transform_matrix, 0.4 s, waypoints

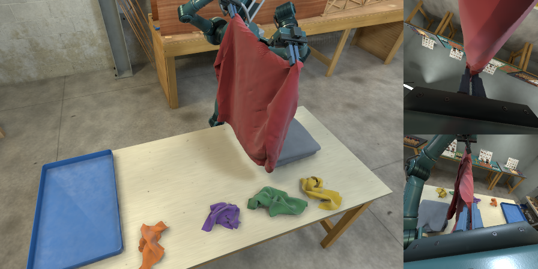R 270 181 1515, 40 80 -45, 88 -19 44, 6. L 416 662 1517, 45 73 -52, -89 39 -22, 7. Base. Camera 1155 1104 1938, -43 -57 -70, -80 60 0
right matrix: -0.272 0.876 0.398 0.270 0.572 -0.186 0.799 0.181 0.774 0.445 -0.450 1.515; gripper: 0.006
left matrix: -0.051 -0.893 0.447 0.416 -0.564 0.395 0.725 0.662 -0.824 -0.215 -0.524 1.517; gripper: 0.007
base: 0.000 0.000 0.000

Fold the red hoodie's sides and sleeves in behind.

right matrix: -0.286 0.863 0.417 0.286 0.550 -0.209 0.809 0.174 0.785 0.460 -0.415 1.472; gripper: 0.007
left matrix: -0.023 -0.889 0.458 0.432 -0.541 0.396 0.742 0.658 -0.841 -0.231 -0.490 1.473; gripper: 0.005
base: 0.001 0.000 0.000
